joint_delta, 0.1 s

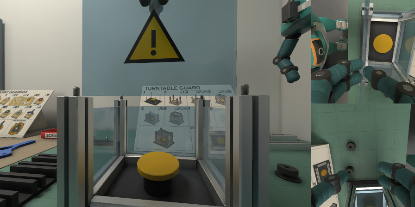R joints 137 88 -90 111 -62 98 52, 420 -273 240, 0 -1 -100, -100 0 0, 43, tips 0 -30 145, 12 30 146, -12 30 147. L joints 151 53 -82 104 -43 94 85, 327 23 315, -5 0 -100, 100 0 -5, 0, tips 0 8 144, 12 -8 146, -12 -8 146. Torso joints 422. Base. Head 6 0. Camera 191 9 177, 100 10 0, 10 -100 0

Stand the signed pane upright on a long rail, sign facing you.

R500500500500500500500501t500500500i500500500m500500500 L496500499508496493503500t500478487i500519490m500519490 B500500500
